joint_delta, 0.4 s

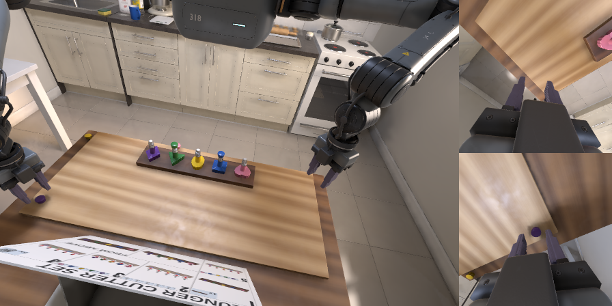R joints 89 41 -126 69 -54 11 50, 548 -393 55, 0 0 -100, 95 -30 0, 42. L joints 107 68 -126 118 -69 -4 88, 381 370 158, 0 0 -100, -76 -65 0, 42. Torso joints 618. Base. Camera 828 133 604, -73 -4 -69, -16 98 11

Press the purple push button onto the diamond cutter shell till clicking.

R494497500494504499499500 B500500500
